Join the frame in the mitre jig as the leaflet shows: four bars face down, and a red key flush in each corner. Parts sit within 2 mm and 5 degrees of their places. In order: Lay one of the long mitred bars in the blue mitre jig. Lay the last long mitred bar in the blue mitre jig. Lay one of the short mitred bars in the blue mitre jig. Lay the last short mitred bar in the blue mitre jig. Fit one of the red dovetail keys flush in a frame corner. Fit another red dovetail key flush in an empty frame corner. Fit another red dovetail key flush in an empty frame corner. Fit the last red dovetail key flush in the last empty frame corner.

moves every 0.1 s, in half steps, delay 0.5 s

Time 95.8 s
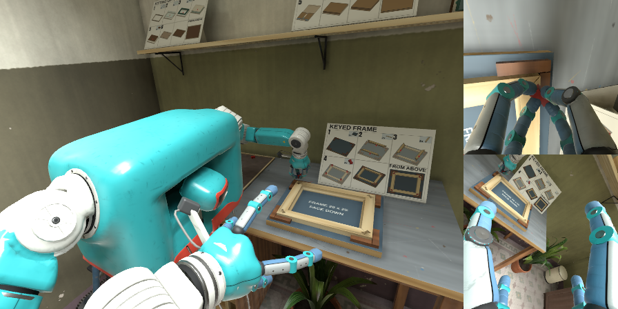C523 R510565324565524573576492435126t500427623i572500623m500572623r428500623e421592255 L565635495509595531471472592003t500509623i516500623m500492623r484500623e502587519

L501514496499510504500i484502492r517502491
L503514496i484502492r517502491
L500512498i484502492r517502491
L498510500i484502492r517502491
L498506500i484502492r517502491
L496502499i484502492r517502491
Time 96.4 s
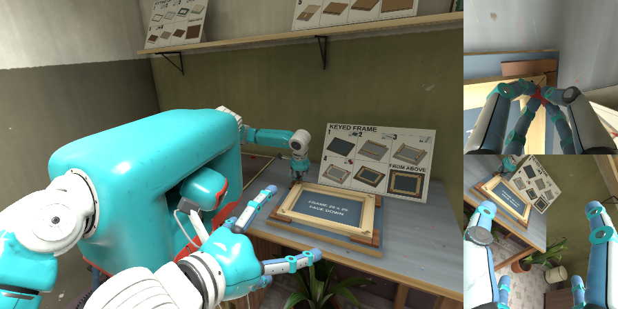C523 R510565324565524573576492435126t500427623i572500623m500572623r428500623e421592255 L565637494509595531473473592003t500509623i516500623m500492623r484500623e502588519

L496500499i484502492r517502491
L496500501496498507500i484502492r517502491
L498500502495496515500i484502492r517502491
L502500500494494521500i484502492r517502491e535484501
L502500500493494523500i484502492r517502491e542472502
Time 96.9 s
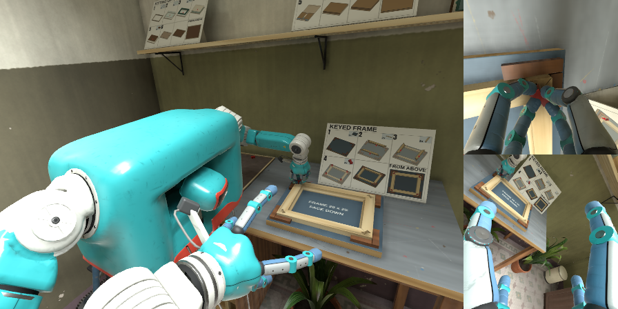C523 R510565324565524573576492435126t500427623i572500623m500572623r428500623e421592255 L565640493509595530476473593003t500509623i516500623m500492623r484500623e502589518

L502500498495496515500i484503492r517503491
L503500496495498505500i484503492m500515491r517503492
L500500500486500497500i484503492r517503492
L500500502477500493500i484503492r517503492
L497500505473500492500i484503492r517503491
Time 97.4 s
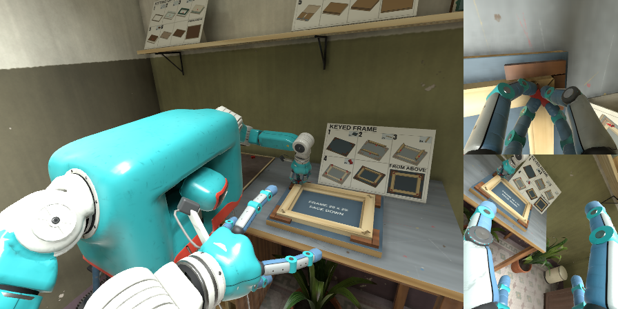C523 R510565324565524573576492435126t500427623i572500623m500572623r428500623e421592255 L565641493500596527476473593003t500509623i516500623m500492623r484500623e506588518

L499502506473500492500i484503492r517503491
L499502506476500495500i484503492r517503491
L499502506482500496500t500488493i484503492r517503491
L499502504490500498500i484503492r517503491
Li484503492r517503491
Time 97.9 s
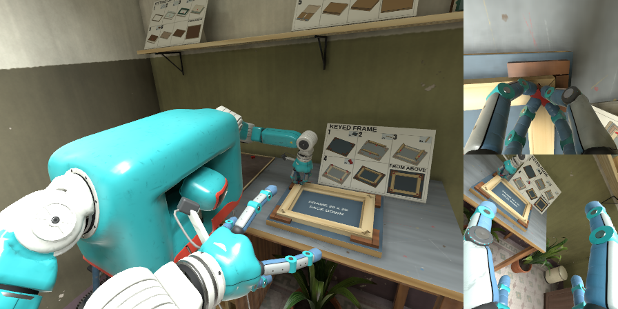C523 R510565324565524573576492435126t500427623i572500623m500572623r428500623e421592255 L566641493495598517476482595003t500509623i516500623m500492623r484500623e506586519

Li484503492r517503491
Li484503492r517503491
Lt500490494i487502494m500512493r514502493
L498498502t500496498i495501498m500505498r505501498
L498494502t500501500i501500500m500499500r499500500
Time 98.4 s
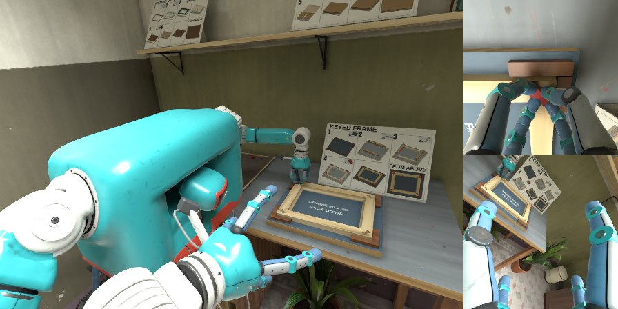C523 R509565324565524573576492435126t500427623i572500623m500572623r428500623e421592255 L566641493499600499475501597003t500509623i516500623m500492623r484500623e499588519

Lt500502500i502500500m500498500r498500500
L500494500t500503500i503500500m500497500r497500500
L500494500t500504500i504500500m500496500r496500500
Lt500510500i508500500m500488500r492500500
Li505500500m500490500r495500500
Li501500500m500492500r499500500
Li498500500r502500500
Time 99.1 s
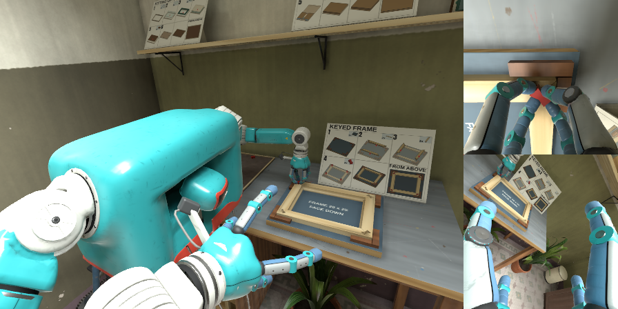C523 R510565324565524573576492435126t500427623i572500623m500572623r428500623e421592255 L565641494499600499475501597007t500511623i518500623m500490623r482500623e499588519

Lt500501500
Lt500496500i497500500m500504500r503500500
Lt500495500i495500500m500505500r505500500
Lt500495500i495500500m500505500r505500500
L500496500t500495500i495500500m500506500r505500500
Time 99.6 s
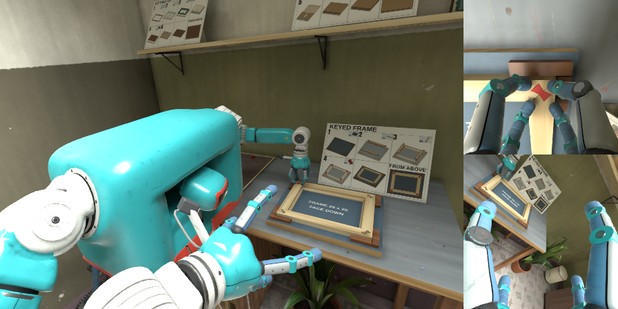C523 R510565324565524573576492435126t500427623i572500623m500572623r428500623e421592255 L566640494499600499475501597027t500521623i524500623m500480623r476500623e499588519

Lt500495500i495500500m500506500r505500500
Lt500495500i495500500m500506500r505500500
Lt500495500i495500500m500506500r506500500
Lt500495500i495500500m500506500r506500500
Lt500495500i494500500m500506500r506500500
Lt500495500i494500500m500507500r506500500
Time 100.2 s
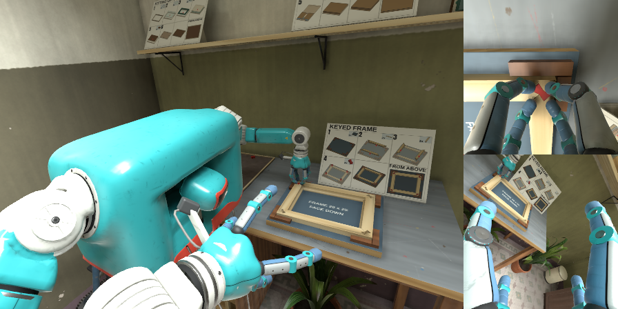C523 R510565324565524573576492435126t500427623i572500623m500572623r428500623e421592255 L566640494499600499475501597019t500516623i517500623m500484623r482500623e499588519

Lt500495499i494500499m500505499r506500499
Lt500496499i493500499r507500499
Lt500495497i493500496m500508495r508500496
L498500502t500491495i487500492m500514492r513500492
Lt500487492i481500488m500520488r519500488
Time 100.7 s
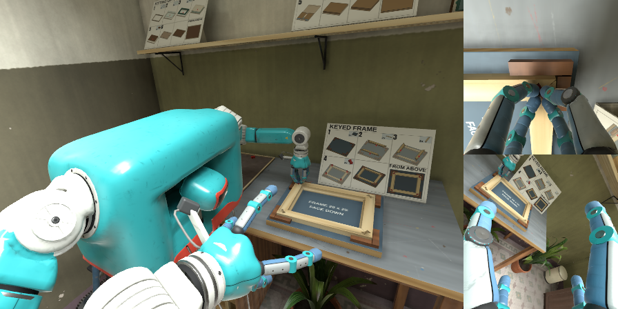C523 R510565324565524573576492435126t500427623i572500623m500572623r428500623e421592255 L566640494499600499475501597003t500508623i511500624m500492624r489500624e499588519

L500502500t500487492i481500488m500520487r519500488
L500502500
hold
Lm500519488
hold
hold
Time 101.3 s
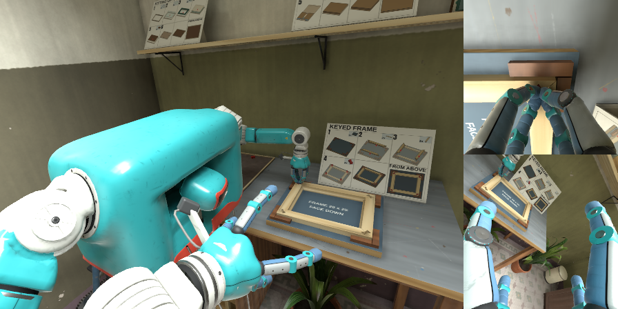C523 R510565324565524573576492435126t500427623i572500623m500572623r428500623e421592255 L565640494499600499475501597000t500505623i508500624m500495624r493500624e499588519

L500490500t500489494i484500490m500517489r516500490
L500474500t500500497i496500495m500504495r504500495
L500446500t500514500i511500499m500487499r489500499
L498430500t500520501i517500500m500481500r483500500
L498444502t500517501m500482501
L498468502
L500486500r495500500
hold
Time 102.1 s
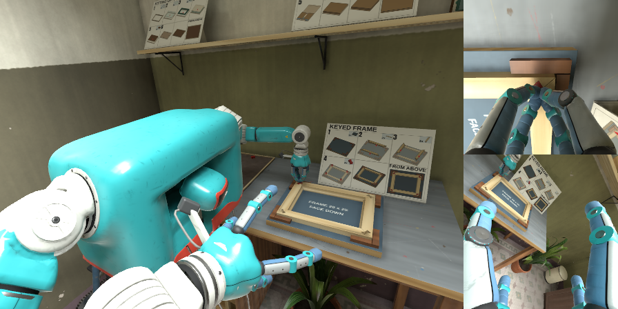C523 R510565324565524573576492435126t500427623i572500623m500572623r428500623e421592255 L566637494499600499475501597000t500506623i508500623m500494623r492500623e499587519

hold
hold
B499500500
B491500500
B476500500
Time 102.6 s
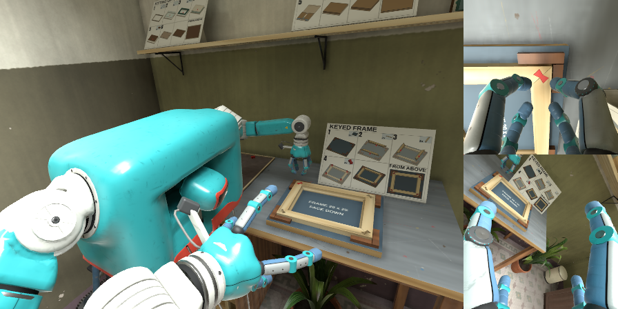C523 R510565324565524573576492435126t500427623i572500623m500572623r428500623e421592255 L566627494499600499475501597035t500525623i524500623m500476623r476500623e500583521

B462500500
B453500501
B450500501
B454500501
B465500501
B480500501
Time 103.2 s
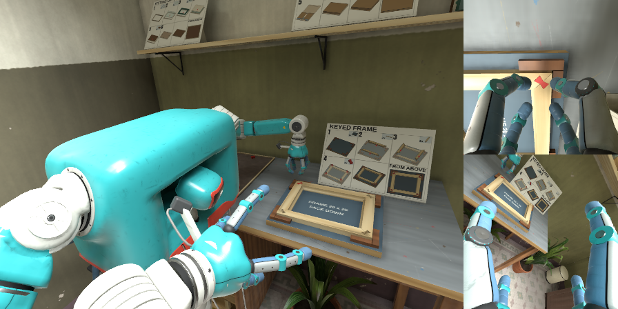C523 R505566326565524573576492435126t500427623i572500623m500572623r428500623e417592258 L561628496499600499475500597036t500525623i525500623m500476623r475500623e497583523

hold
hold
hold
hold
hold
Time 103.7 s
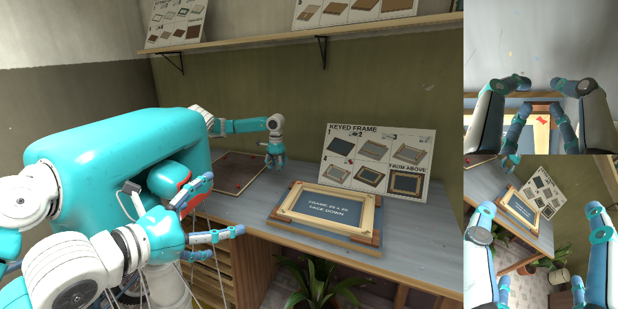C523 R484565339565524572576491435126t500427623i572500623m500572623r428500623e397592270 L540627508500600499475501597036t500525623i525500623m500476623r475500623e477583535

hold
L502498502 B500500500
L501490515503500496500e494482507
L500482531506500493500e485476511
L501476545511500484500
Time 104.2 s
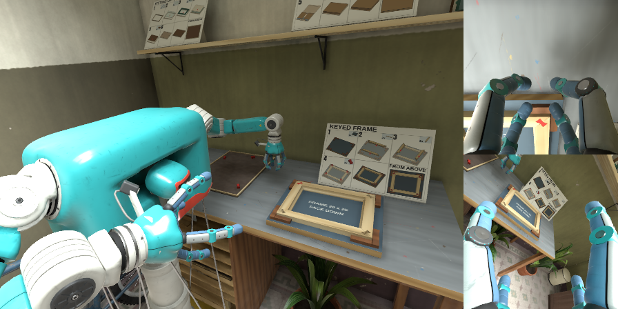C523 R483565339565524572576492435126t500427623i572500623m500572623r428500623e395592271 L540627509499600499475501597036t500525623i525500623m500476623r475500623e475583536

L504474560522498474500
L501476576531498466500
L497478587539498461500
L495480595545498460500
R500498500 L492484598546496466500
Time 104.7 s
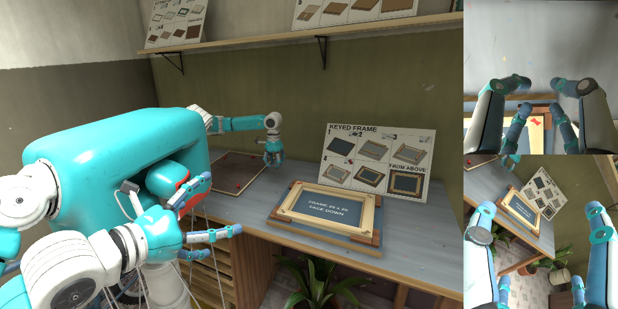C523 R484565339565524573576492435126t500427623i572500623m500572623r428500623e395592271 L540625513503600502475499597036t500525623i525500623m500476623r475500623e473580537

L489488606537494479500
L484494611524494493500e461508490
L478502616509494508500e480518490
L473512615494494519500e500504498
L469520610476494530500e525494507
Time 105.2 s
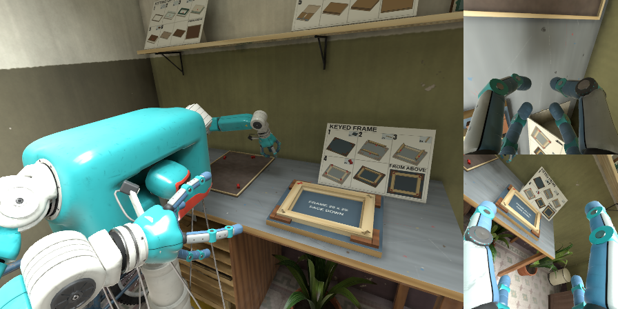C523 R484565339565524573576492435126t500427623i572500623m500572623r428500623e395592271 L541620536534588534469476592036t500525623i525500623m500475623r475500623e456579538

L469528602462496535500e549494510
L470536588457498532500e561492510
L470540578460500529500
L470542567467500524500
L472542558472500519500
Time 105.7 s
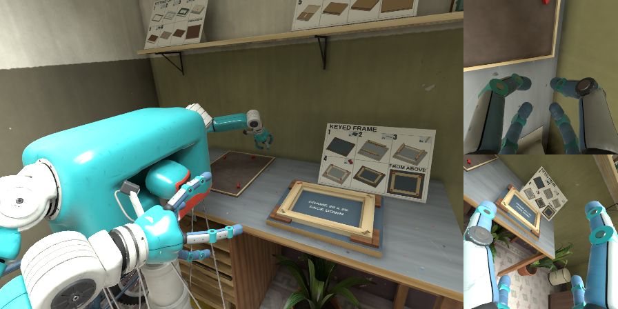C523 R484565339565524573576492435126t500427623i572500623m500572623r428500623e395592271 L535621566529585545466466587036t500525623i525500623m500475623r475500623e448581536

L476540546479498512500
L480534537486498507500
L483528525493500505500
L488522518497500504500
L494512511
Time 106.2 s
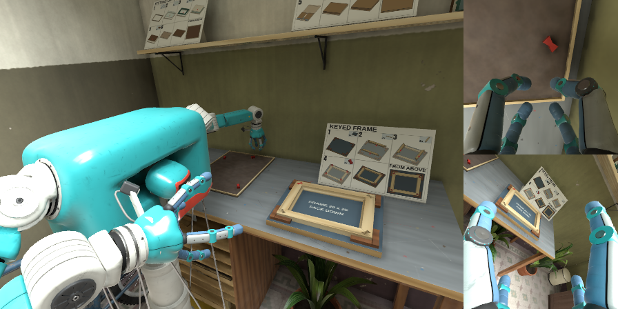C523 R484566339565524573576492435126t500427623i572500623m500572623r428500623e395592271 L527632587505599511471491595036t500525623i525500623m500475623r475500623e464578539

hold
L498498500
hold
hold
L487514516498506498500
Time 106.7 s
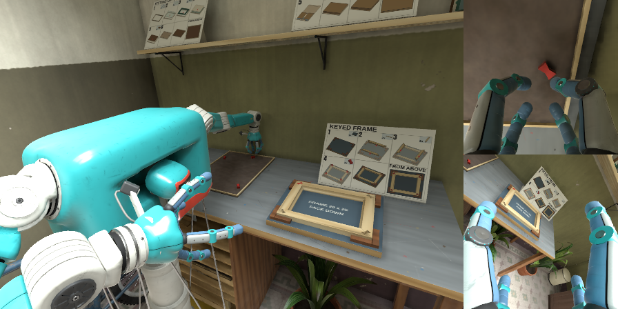C523 R484566339565524573576492435126t500427623i572500623m500572623r428500623e395592271 L523641594499600500471500596036t500525623i525500623m500475623r475500623e479577537

L476530528499510496500
L481532523
L494524509
L500516502502502500500
L500514500
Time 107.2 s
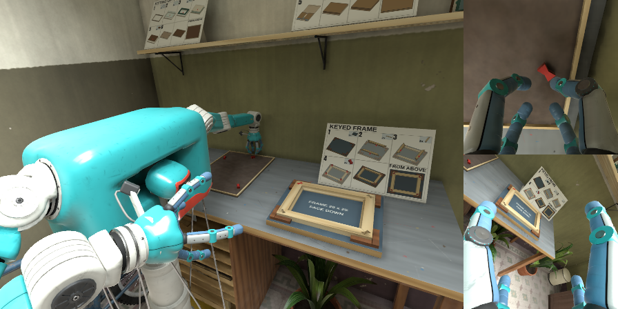C523 R484566339565524573576492435126t500427623i572500623m500572623r428500623e395592271 L522642594499600500472500596036t500525623i525500623m500475623r475500623e479577537

L500512502500500500500
L500508500
hold
hold
L500496502
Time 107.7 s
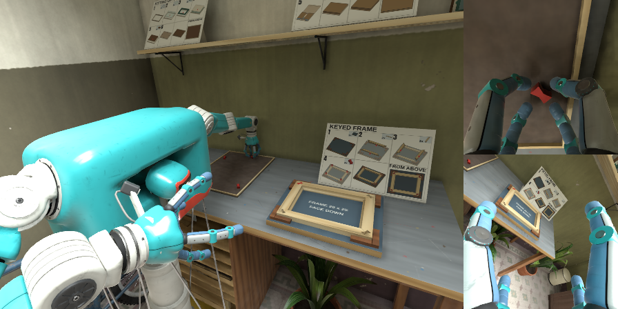C523 R484566339565524573576492435126t500427623i572500623m500572623r428500623e395592271 L519649598501600500476500597036t500525623i525500623m500475623r475500623e486578535

hold
hold
L500500500
L498502500e520496494
hold
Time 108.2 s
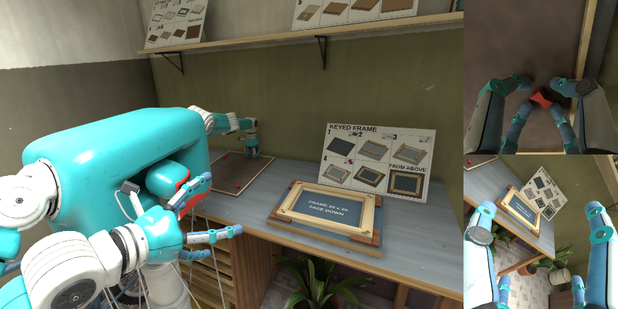C523 R484566339565524573576492435126t500427623i572500623m500572623r428500623e395592271 L519651598501600500476500597036t500525623i525500623m500475623r475500623e490579534

L500500500
hold
hold
L502494500t500495500i495500500m500505500r505500500e489504504
L504490499e478506508
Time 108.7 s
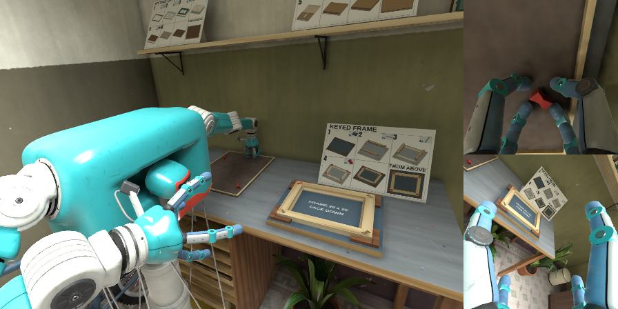C523 R484565339565524573576492435126t500427623i572500623m500572623r428500623e395592271 L519652598501600500476500597036t500525623i525500623m500476623r475500623e493578533

Lt500495500i495500500m500505500r505500500e482504507
Lt500495500i494500500m500506500r505500500
Lt500495500i495500500m500505500r505500500
Lt500495500i494500500m500506500r505500500
Lt500495500i496500500m500506500r503500500
L500494500t500495500i499500499m500506499r500500499
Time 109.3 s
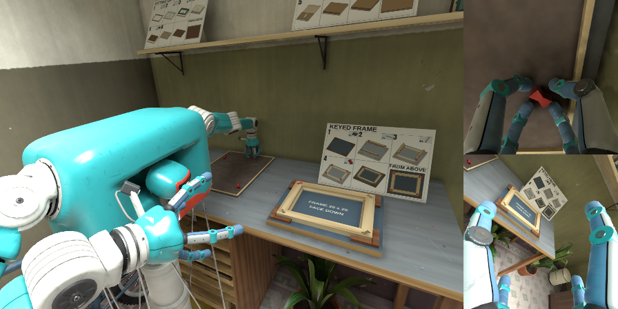C523 R484566339565524573576492435126t500427623i572500623m500572623r428500623e395592271 L520651598501600500476500597030t500521623i522500623m500478623r478500623e491578534

L500488500t500495500m500506500
L500480500t500495500m500506500
L501462496t500495500m500505500
L506448491500502498500t500498499i496500499m500503498r503500499
L519440475503506496500t500494496i490500496m500510494r510500496
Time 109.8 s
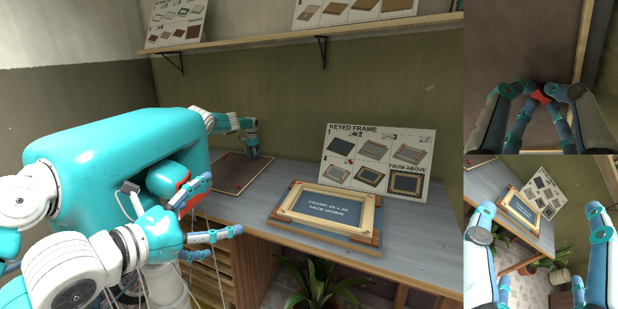C523 R484566339565524573576492435126t500427623i572500623m500572623r428500623e395592271 L520651597501600500476500597015t500514623i517500624m500486624r482500624e490578534

L533436460505510495500t500490493i484500492m500516489r516500493
L542438443512512492500t500489493i483500491m500517489r517500492e434494511
L548440432517516489500r516500492e440508502
L555442421524520484500e445512499
L559442410526524481500e455506499
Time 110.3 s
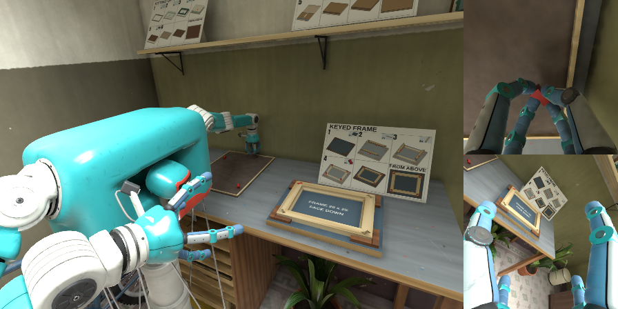C523 R484566339565524573576492435126t500427623i572500623m500572623r428500623e395592271 L521643597501600501476500597006t500509624i517500623m500490625r481500623e481577537

L560450398531528480500
L561460390533532478500
L556474383533534478500
L551484380533536480500
L544492376532536482500
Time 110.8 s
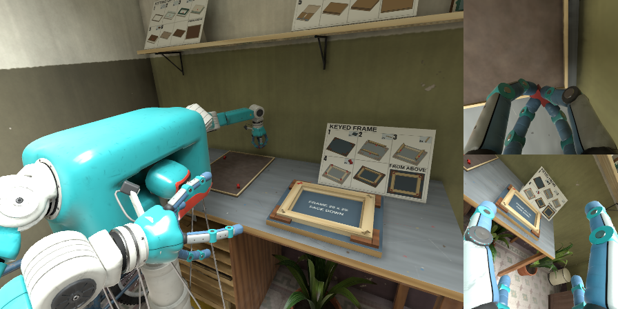C523 R484566339565524573576492435126t500427623i572500623m500572623r428500623e395592271 L534626580512598516490485598004t500509623i516500623m500492623r483500623e462576539

L538494375527538487500
L530496371518540493500
L522496374510540500500
L513496374505540503500e544492503
L507496373503542505500e552478504
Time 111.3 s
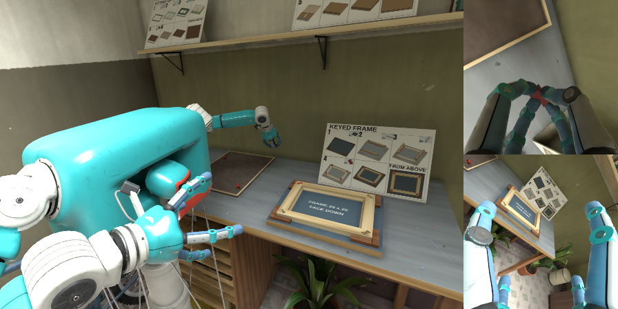C523 R484566339565524573576492435126t500427623i572500623m500572623r428500623e395592271 L548619553535587536511458590004t500509623i516500623m500492623r483500623e458578538

L497496373498542510500e558470504
L491496376492542517500e561474500
L484498378490540520500e564482495
L478502377487540522500e567486489
L469508379487538522500e571490482
